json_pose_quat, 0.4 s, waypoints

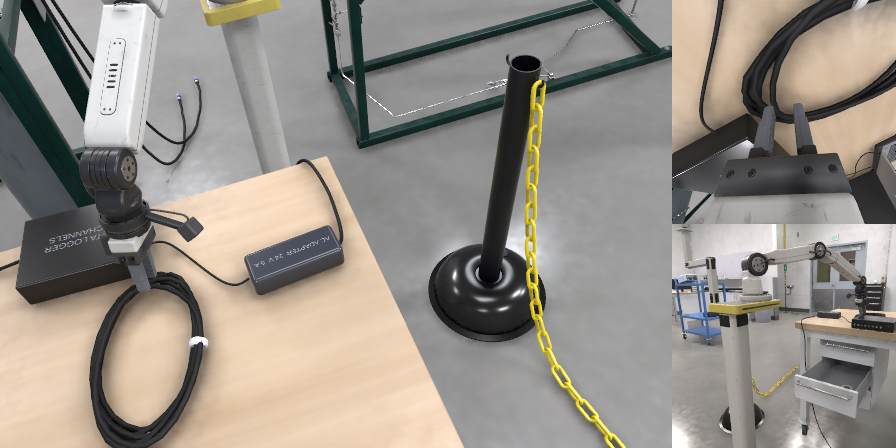R 719 -287 412, 23 -11 -97, 91 -33 25, 21. Camera 1305 -96 1084, -64 13 -75, 30 95 -10
{"arm": {"position": [0.719, -0.287, 0.412], "rotation": [0.110, 0.812, 0.569, 0.064], "gripper": 0.021}}

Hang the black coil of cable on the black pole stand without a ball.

{"arm": {"position": [0.700, -0.271, 0.425], "rotation": [0.042, 0.809, 0.585, 0.032], "gripper": 0.068}}
